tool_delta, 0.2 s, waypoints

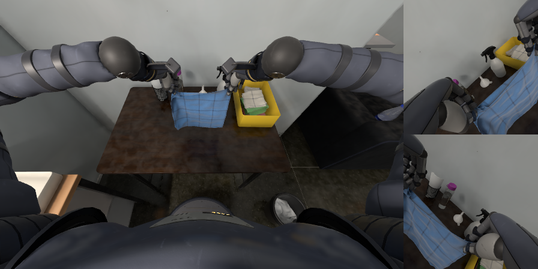R 97 324 395, -12 99 11, -24 -14 96, 0, tips 15 42 126, 22 51 126, 4 49 127, -13 47 121, -27 49 109. L -99 324 395, 12 99 11, -25 14 -96, 0, tips 16 -43 122, 20 -57 125, 4 -55 124, -13 -52 121, -27 -54 109. Base. Head 0 57. Camera 1301, 0 84 54, 100 0 0

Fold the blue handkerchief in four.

R501502498501497500500t502518494i498489496m501495497r500500500l500501500 L499499505496507502500t501493497i500507497m500501499r500499500l500499500
